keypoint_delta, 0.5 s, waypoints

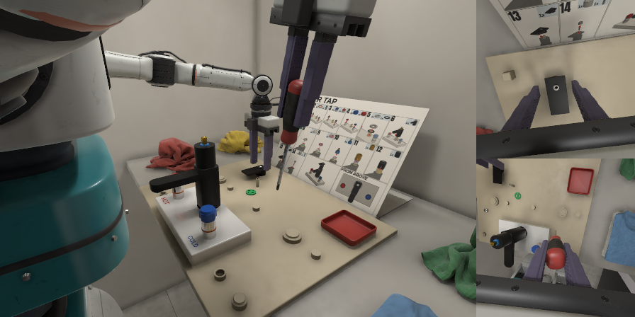R 85 79 389, -11 98 18, 52 21 -83, 29. L 70 328 795, 0 100 0, 53 0 -85, 64. Base. Camera 382, -1 36 93, 100 2 0

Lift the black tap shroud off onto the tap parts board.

R500500500515505477485493523 L493406486 B500500500
